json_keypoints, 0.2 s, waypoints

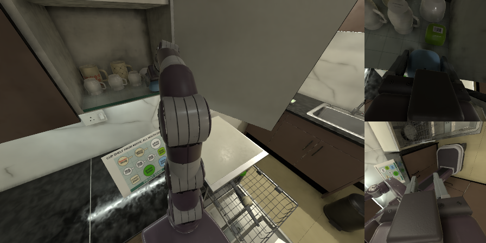R 289 -404 1097, 1 70 -71, -1 -71 -70, 42. L 165 643 1477, 1 75 -66, 100 -2 0, 81. Base. Head 60 40. Camera -17 74 1711, 38 66 -64, 87 -50 0
{"right": {"points": [287.4, -488.1, 1182.7, 289.3, -381.8, 1119.0, 288.8, -425.9, 1075.5]}, "left": {"points": [163.2, 553.6, 1557.1, 215.3, 642.3, 1477.2, 114.1, 644.2, 1477.4]}, "base": [0.0, 0.0, 0.000], "head": [1.047, 0.699]}

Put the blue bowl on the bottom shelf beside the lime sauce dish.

{"right": {"points": [287.6, -488.3, 1182.6, 289.5, -382.0, 1118.9, 289.0, -426.1, 1075.4]}, "left": {"points": [163.6, 570.0, 1554.0, 210.8, 659.4, 1474.9, 119.3, 661.1, 1475.0]}, "base": [-0.1, 0.2, 0.000], "head": [1.046, 0.698]}
